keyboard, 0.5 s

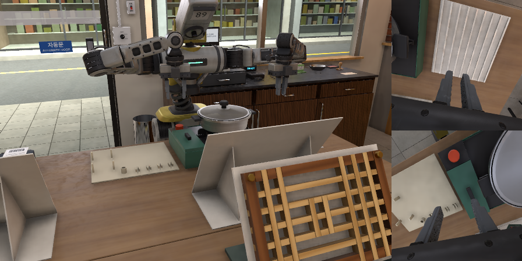R -79 321 1203, 1 100 0, 100 -1 10, 50. L 356 338 1314, 0 100 0, 95 0 30, 16. Base. Camera 564, 0 36 93, 100 1 0

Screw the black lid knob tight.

R> a54 r1 s13 q2
